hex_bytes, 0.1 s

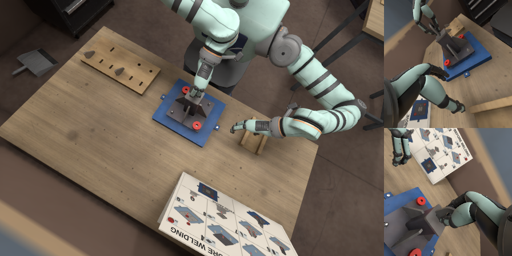R 76 514 288, -14 99 1, -37 -4 -93, 1, tips 13 32 105, 17 46 105, 3 45 105. L 260 572 176, 0 100 0, 99 0 -16, 70, tips 13 2 105, 18 -81 106, 3 -81 105. Base. Camera 690, 11 95 30, 99 -12 0

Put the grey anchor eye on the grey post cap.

7FB80280B800800800FFF800800800800800800800800800800800800800800800211800800800800800800800800800800800800
